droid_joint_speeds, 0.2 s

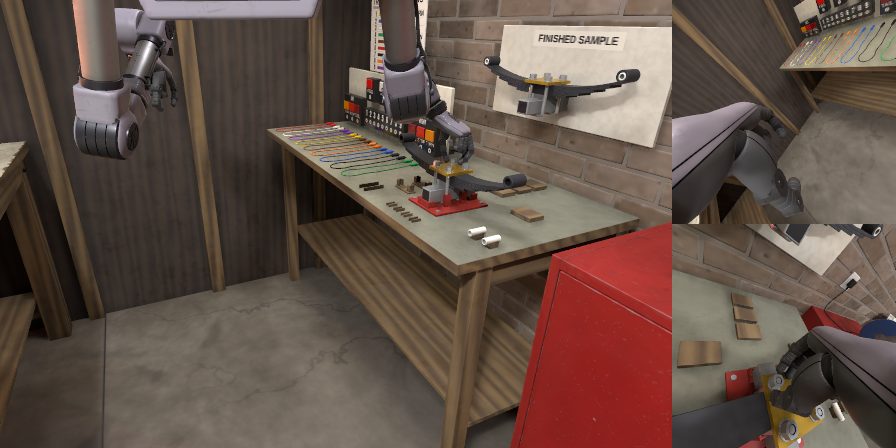R joints 23 12 60 -25 -93 103, 483 -487 985, 0 0 -100, -32 -95 0, 24, tips 15 27 124, 22 67 125, 5 66 125, -11 40 66, -27 38 60. L joints 1 10 129 8 -92 6, 441 300 1143, 0 0 -100, -100 1 0, 38, tips 15 -10 115, 24 -82 117, 5 -43 74, -11 -40 66, -27 -38 59. Torso joints 758. Base. Camera -770 -140 1353, 91 -1 -41, -1 -100 -1

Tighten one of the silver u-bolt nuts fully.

[-0.40, 0.07, 0.57, 0.00, 0.47, -0.90, 0.74, 0.000, 0.000, 0.000, 0.000, 0.000, 0.000, 0.000, 0.000, 0.000, 0.000, 0.000, 0.000, 0.000, 0.000, 0.000, 0.00, 0.00, 0.00, 0.00, 0.00, 0.00, 0.61, 0.000, 0.000, 0.000, 0.000, 0.000, 0.000, 0.000, 0.000, 0.000, 0.000, 0.000, 0.000, 0.000, 0.000, 0.000, 0.000, 0.000, 0.000, 0.00]
